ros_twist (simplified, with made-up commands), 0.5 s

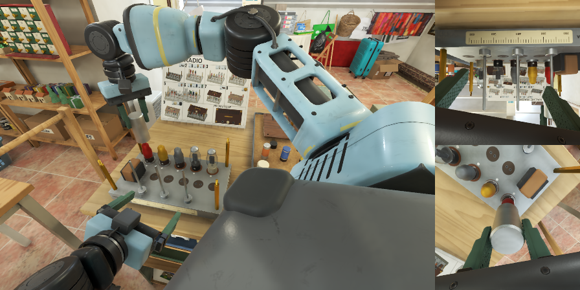R 614 -306 1042, 0 0 -100, 26 97 0, 42. L 411 -170 954, 33 -83 -45, 94 26 20, 110. Base. Head -55 40. Camera 159 -70 1329, 44 -63 -64, -82 -57 0

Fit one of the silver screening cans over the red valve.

right_twist: {linear: {x: 0.001, y: 0.000, z: -0.014}, angular: {x: 0.00, y: 0.00, z: 0.00}}
right_gripper: {position: 0.036}
left_twist: {linear: {x: 0.000, y: 0.000, z: 0.000}, angular: {x: 0.00, y: 0.00, z: 0.00}}
left_gripper: {position: 0.110}
cmd_vel: {linear: {x: 0.000, y: 0.000}, angular: {z: 0.000}}
head: {pan: 0.00, tilt: 0.00}
